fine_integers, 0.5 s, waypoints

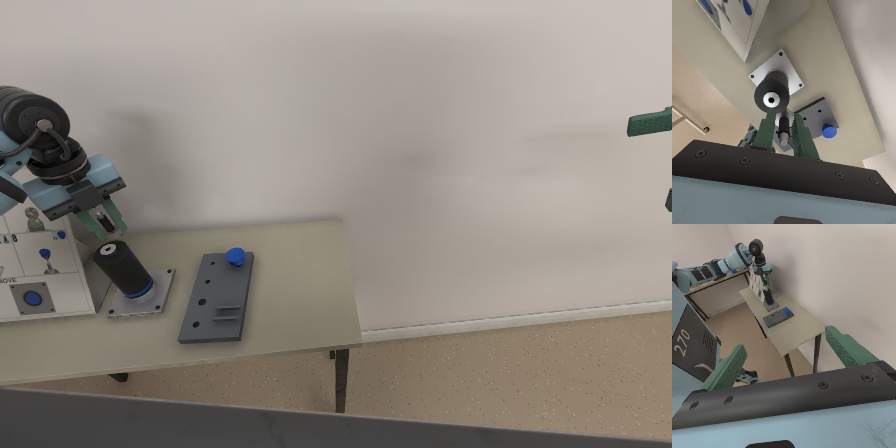R 365 -284 434, 24 88 -41, 97 -24 4, 110. L 444 432 197, -1 -2 -100, 79 -61 0, 23. Base. Head 4 46. Camera 94 6 602, 69 5 -72, 7 -100 0
36458,-28447,43410,-17228,-13752,-11496,11000,44449,43198,19735,28142,13763,-270,2299,0,0,0,698,8022

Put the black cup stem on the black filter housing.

36474,-28448,43399,-17234,-13753,-11492,11000,43197,45190,19069,26074,17502,-320,0,-23,21,0,696,8020
